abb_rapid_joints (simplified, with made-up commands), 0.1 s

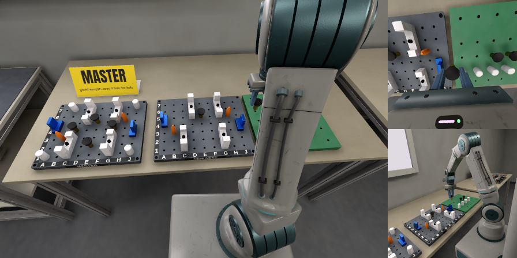R joints -17 18 -36 113 13 52 -29, 481 -104 142, 1 0 -100, 5 -100 0, 33. Torso joints 495. Base. Head -1 54. Camera -4 149 646, 58 -1 -81, -1 -100 0
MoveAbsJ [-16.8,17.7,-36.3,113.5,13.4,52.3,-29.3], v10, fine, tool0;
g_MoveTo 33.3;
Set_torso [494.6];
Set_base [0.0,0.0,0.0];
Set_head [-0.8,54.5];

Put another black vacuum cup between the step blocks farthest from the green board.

MoveAbsJ [-24.6,15.2,-34.4,116.1,11.3,51.4,-18.9], v400, fine, tool0;
g_MoveTo 0.0;
Set_head [-1.0,54.4];
